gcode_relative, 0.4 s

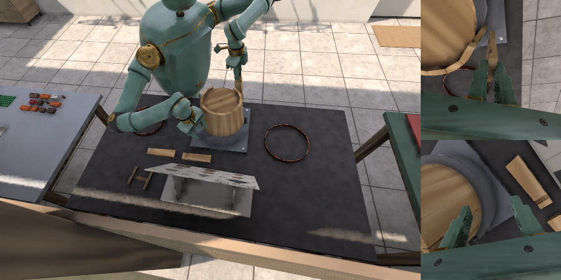R 452 -313 199, 17 25 -95, 1 -97 -25, 56. L 433 -7 288, 11 3 -99, -14 99 2, 11. Base. Camera 845 -646 943, -38 37 -85, 77 64 -6

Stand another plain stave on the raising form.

T1 G91 G1 X-6.4 Y-33.2 Z-82.0 A-8.9 B3.2 C15.4 S55.5
T2 G91 G1 X-14.7 Y-7.6 Z-24.9 A2.7 B5.6 C-0.4 S0.0
